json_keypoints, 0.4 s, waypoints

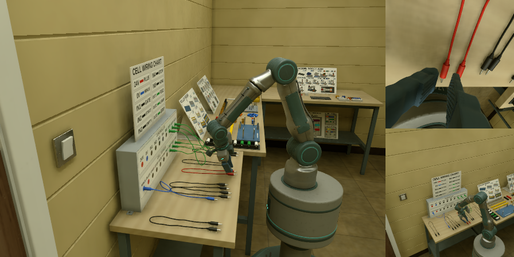R 368 90 53, -18 -41 -89, 15 -91 38, 19. Base. Camera 125 1365 716, 30 -89 -34, -95 -32 0
{"arm": {"points": [389.7, 139.5, 160.7, 365.0, 108.3, 45.8, 371.0, 72.7, 60.8]}, "base": [0.0, 0.0, 0.000]}

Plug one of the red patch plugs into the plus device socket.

{"arm": {"points": [391.2, 126.9, 132.1, 366.1, 95.8, 17.3, 371.8, 60.2, 32.4]}, "base": [-0.1, 0.0, 0.000]}
